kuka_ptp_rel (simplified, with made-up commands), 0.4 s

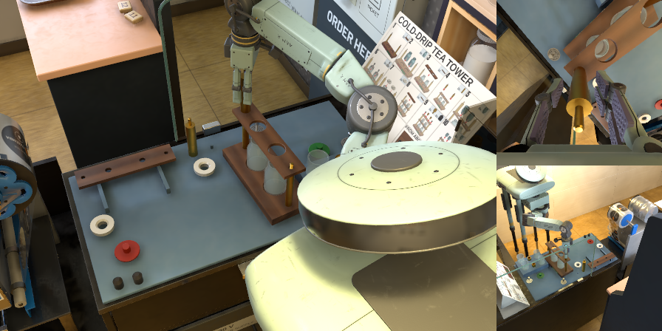R joints 58 121 -85 71 -62 103 152, 761 -161 240, 1 0 -100, -72 69 -1, 51. Torso joints 618. Base. Camera -127 382 1111, 57 -35 -74, -53 -85 0

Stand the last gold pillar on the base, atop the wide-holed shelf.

PTP_REL {A1 -7.31, A2 0.42, A3 -2.07, A4 -6.76, A5 -0.60, A6 1.60, A7 0.31}
